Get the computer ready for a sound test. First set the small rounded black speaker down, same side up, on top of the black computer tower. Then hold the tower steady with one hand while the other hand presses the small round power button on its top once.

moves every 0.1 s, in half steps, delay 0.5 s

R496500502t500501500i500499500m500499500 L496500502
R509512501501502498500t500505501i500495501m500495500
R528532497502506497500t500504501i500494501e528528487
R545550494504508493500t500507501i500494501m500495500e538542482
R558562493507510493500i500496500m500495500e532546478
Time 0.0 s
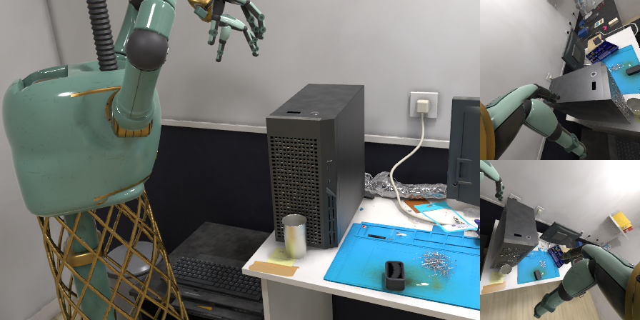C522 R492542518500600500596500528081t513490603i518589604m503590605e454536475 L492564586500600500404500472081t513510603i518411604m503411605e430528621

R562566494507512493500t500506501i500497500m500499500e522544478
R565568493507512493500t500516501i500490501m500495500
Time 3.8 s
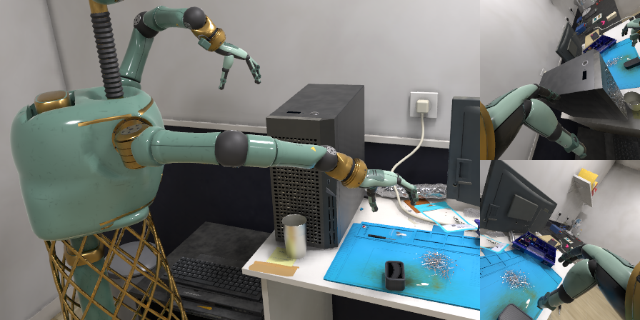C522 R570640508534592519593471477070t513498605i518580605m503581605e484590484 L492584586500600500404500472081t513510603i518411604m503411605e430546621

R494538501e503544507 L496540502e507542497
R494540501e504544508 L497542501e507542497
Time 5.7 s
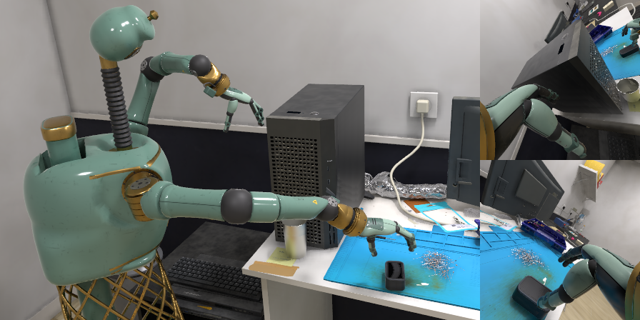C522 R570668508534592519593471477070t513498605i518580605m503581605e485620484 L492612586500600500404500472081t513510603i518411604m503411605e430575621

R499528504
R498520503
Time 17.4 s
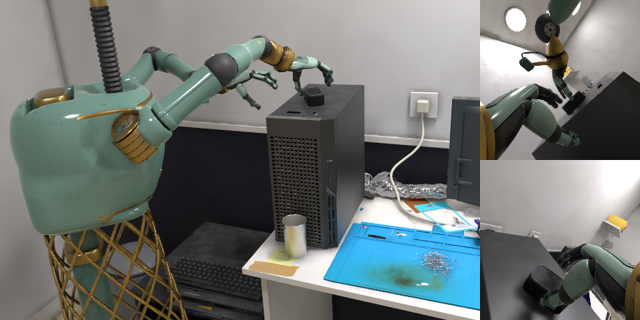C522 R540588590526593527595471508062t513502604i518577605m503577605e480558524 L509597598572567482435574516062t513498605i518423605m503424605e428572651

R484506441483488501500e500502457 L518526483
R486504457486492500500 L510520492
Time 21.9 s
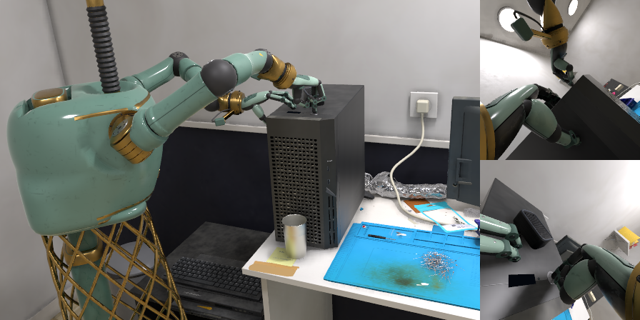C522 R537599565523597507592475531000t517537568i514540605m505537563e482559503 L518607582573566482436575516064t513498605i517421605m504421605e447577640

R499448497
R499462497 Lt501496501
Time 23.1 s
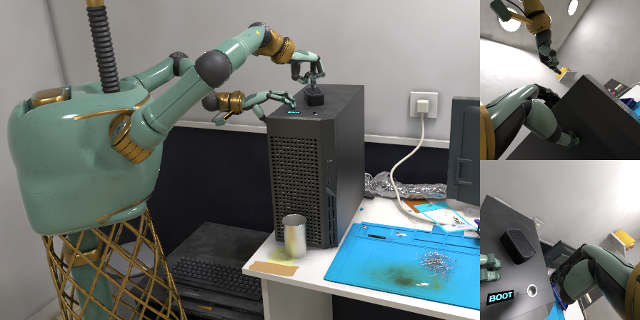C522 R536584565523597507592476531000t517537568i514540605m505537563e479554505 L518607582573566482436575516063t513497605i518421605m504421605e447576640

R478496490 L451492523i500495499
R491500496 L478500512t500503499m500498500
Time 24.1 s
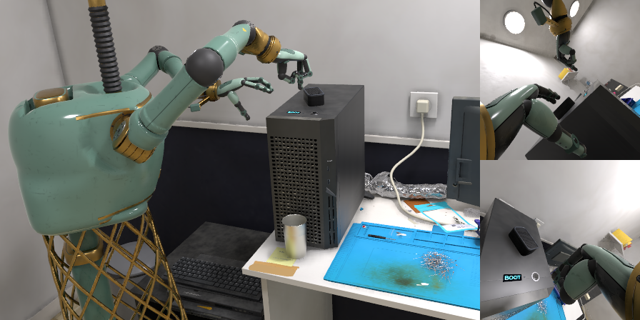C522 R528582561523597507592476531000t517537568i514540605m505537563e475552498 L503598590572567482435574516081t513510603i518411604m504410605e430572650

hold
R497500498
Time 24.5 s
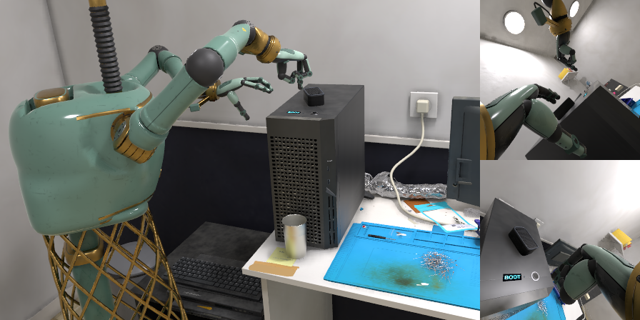C522 R527581560523597507592476531000t517537568i514540605m505537563e475551497 L502598590572567482435574516081t513510603i518411604m504410605e430572650

Rt500500502i500504501m500500501
Rt499498516i499516503m500501511
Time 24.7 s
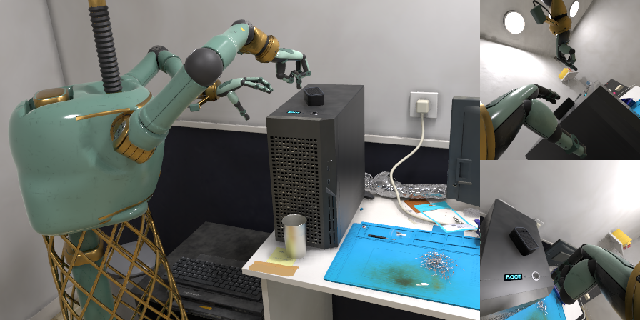C522 R527581560523597507592476531000t517537568i514540605m505537563e475551497 L502598590572567482435574516081t513510603i518411604m504410605e430572650

Rt497482533i500534503m499511529
Rt496462534i502542501m498536540
Rt497458522i503538497m499546531
Rt498466506i504523496m500541515
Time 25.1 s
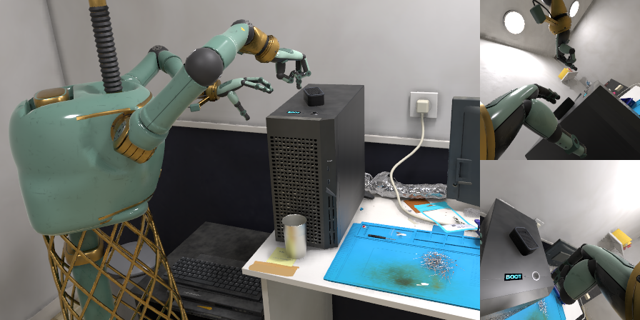C522 R527581560523597507592476531000t517537569i515541605m505536563e475551497 L502598590572567482435574516081t513510603i518411604m504410605e430572650

Ri502511497m500525502
Rt499492498
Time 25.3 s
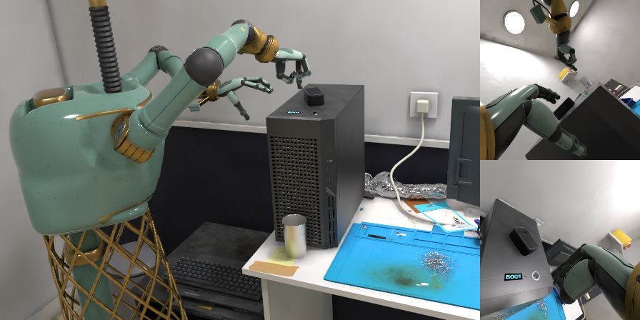C522 R527581560523597507592476531000t516535583i514552607m505537574e475551497 L502598590572567482435574516081t513510603i518411604m504410605e430572650

hold
Rm500502500
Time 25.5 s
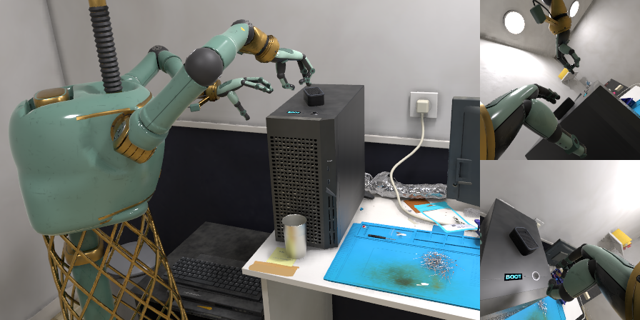C522 R527581560523597507592476531063t513501606i516582606m503572605e475551497 L502598590572567482435574516081t513510603i518411604m504410605e430572650

hold
hold
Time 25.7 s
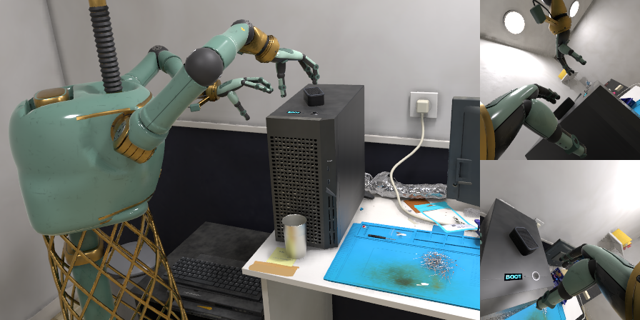C522 R527581560523597507592476531081t513493604i518588605m504584606e475551497 L502598590572567482435574516081t513510603i518411604m504410605e430572650

hold
hold
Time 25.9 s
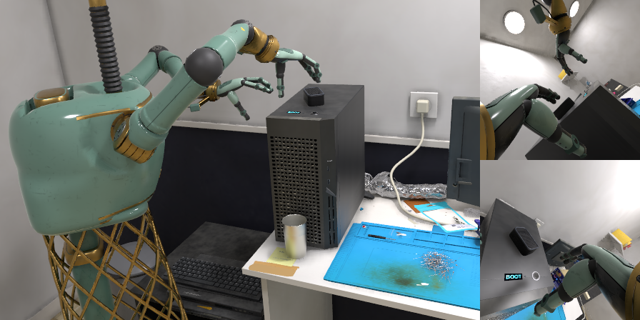C522 R527581560523597507592476531081t513490603i518589604m503589605e475551497 L502598590572567482435574516081t513510603i518411604m504410605e430572650

hold
hold
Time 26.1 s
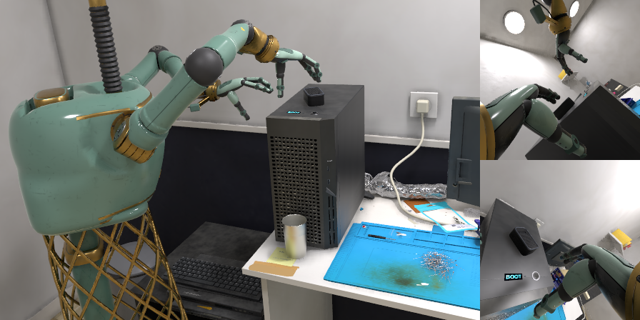C522 R527581560523597507592476531081t513489603i518589604m503589605e475551497 L502598590572567482435574516081t513510603i518411604m504410605e430572650

hold
hold
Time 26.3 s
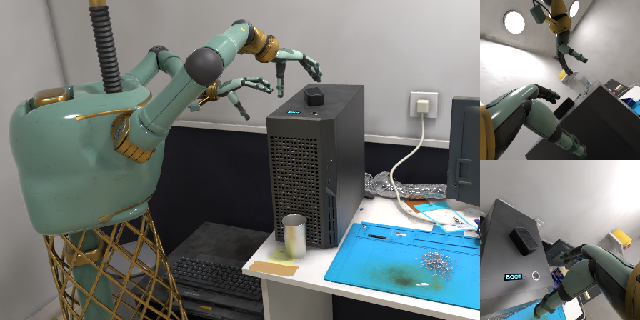C522 R527581560523597507592476531081t513489603i518589604m503590605e475551497 L502598590572567482435574516081t513510603i518411604m504410605e430572650

hold
hold
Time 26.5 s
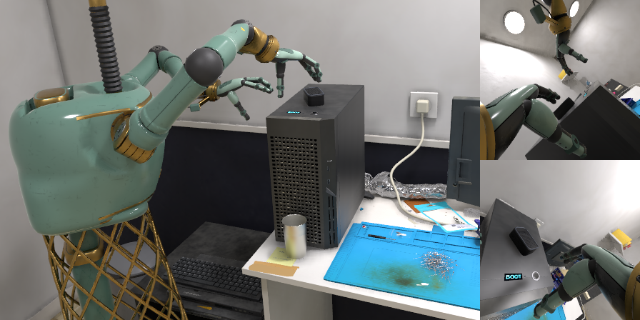C522 R527581560523597507592476531081t513489603i518589604m503590605e475551497 L502598590572567482435574516081t513510603i518411604m504410605e430572650

done
